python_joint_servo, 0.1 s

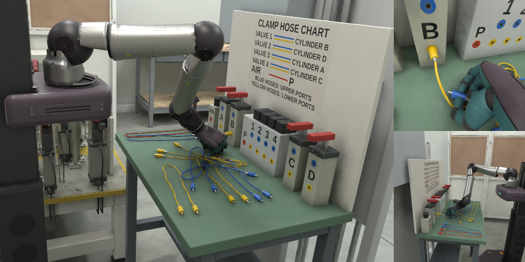R joints 29 85 43 103 26 -57 -13, 585 62 858, 32 33 -89, 73 -69 0, 1, tips 17 34 106, 19 57 108, 7 44 71, -10 40 63, -21 39 57. Torso joints 846. Base. Camera -162 -1027 1393, 49 81 -33, 86 -50 7
arm.servo_j([0.505, 1.482, 0.745, 1.802, 0.455, -0.998, -0.233])
arm.gripper.move(0.001)
arm.move_thumb(0.017, 0.034, 0.106)
arm.move_index(0.019, 0.057, 0.108)
arm.move_middle(0.007, 0.044, 0.071)
arm.move_ring(-0.010, 0.040, 0.063)
arm.move_little(-0.021, 0.039, 0.057)
torso.move(0.846)
base.move(0.000, 0.000, 0.000)

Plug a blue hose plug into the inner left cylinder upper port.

arm.servo_j([0.519, 1.463, 0.744, 1.795, 0.464, -0.970, -0.246])
arm.gripper.move(0.000)
arm.move_thumb(0.020, 0.056, 0.092)
arm.move_index(0.024, 0.036, 0.093)
arm.move_middle(0.007, 0.044, 0.068)
arm.move_ring(-0.010, 0.040, 0.061)
arm.move_little(-0.020, 0.040, 0.055)
